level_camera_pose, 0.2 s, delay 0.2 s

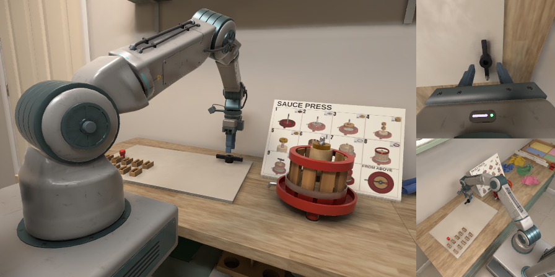R 99 273 944, 0 100 0, 33 0 94, 50. Base. Camera 344, 1 24 97, 100 -4 0
R525568486500600500533500594050 B500500500

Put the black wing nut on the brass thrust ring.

R525575486500600500532500595050
